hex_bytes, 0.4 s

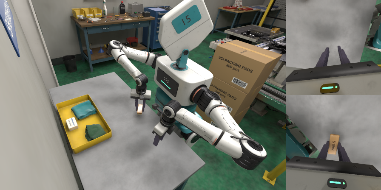R 24 770 812, 1 100 8, -100 0 10, 35. L 122 703 504, -10 99 9, 64 0 77, 38. Base. Camera 1636, 4 62 78, 100 -6 0

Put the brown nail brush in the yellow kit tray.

87F9D85E681880A894D47800800800800800800B4D800800800
